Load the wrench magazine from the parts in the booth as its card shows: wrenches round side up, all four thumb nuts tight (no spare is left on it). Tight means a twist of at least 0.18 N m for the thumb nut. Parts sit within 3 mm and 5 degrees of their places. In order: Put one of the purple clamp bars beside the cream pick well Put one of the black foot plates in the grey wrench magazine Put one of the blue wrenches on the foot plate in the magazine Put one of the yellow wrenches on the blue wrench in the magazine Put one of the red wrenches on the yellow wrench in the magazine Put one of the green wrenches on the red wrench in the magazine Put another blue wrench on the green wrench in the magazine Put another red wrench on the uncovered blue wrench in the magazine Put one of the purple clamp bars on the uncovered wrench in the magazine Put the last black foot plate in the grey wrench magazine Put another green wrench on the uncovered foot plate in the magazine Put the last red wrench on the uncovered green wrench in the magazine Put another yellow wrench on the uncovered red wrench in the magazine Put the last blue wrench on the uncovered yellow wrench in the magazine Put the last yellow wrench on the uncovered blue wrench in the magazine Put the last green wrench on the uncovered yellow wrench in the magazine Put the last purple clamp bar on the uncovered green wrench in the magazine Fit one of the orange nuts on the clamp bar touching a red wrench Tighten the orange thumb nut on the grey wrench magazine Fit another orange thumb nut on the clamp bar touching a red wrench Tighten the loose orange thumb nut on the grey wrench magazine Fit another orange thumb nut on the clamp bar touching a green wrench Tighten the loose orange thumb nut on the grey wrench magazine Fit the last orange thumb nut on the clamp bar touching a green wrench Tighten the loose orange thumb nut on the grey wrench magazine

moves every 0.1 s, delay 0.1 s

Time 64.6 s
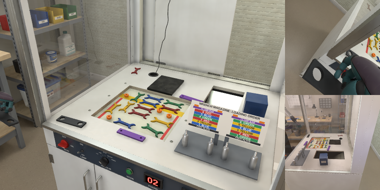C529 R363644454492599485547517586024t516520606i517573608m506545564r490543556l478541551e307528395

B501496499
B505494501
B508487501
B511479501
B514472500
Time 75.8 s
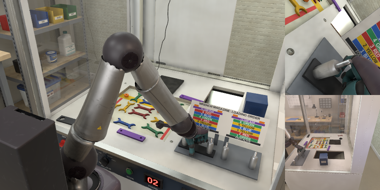C529 R557673442524597493548495588031t514516607i517578608m506545563r490543556l478541551e489554392

R497466494i499501500m500499506r500498506e467488500
R493460499499500500500m500500506r500499503l501497504
R487454505498500501500m500500506r500498505l501499504
R476462514496501502500m500499505r500498504l500499504
R463479521493502504500m500499504
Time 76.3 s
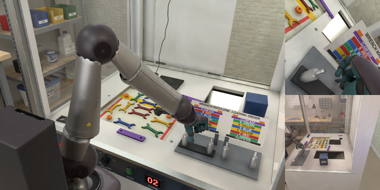C529 R554656442524597492547496588032t515515608i516579608m506544571r490541563l479539557e474549392

R454497527491502505500r500500502l500500502
R450508530491502505500
R449512532490502505500r500500501
R447514534490502505500
R445514536489502506500
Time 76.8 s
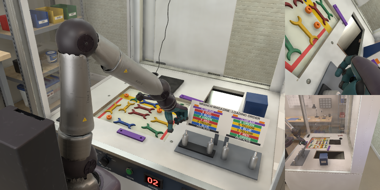C529 R533656454516596479549511586031t515515608i516579608m506543574r490540566l478539559e461547396

R444515538489502506500
R445516540489502506500
R445516539489502506500
R444517537489502506500
R443517536489502507500
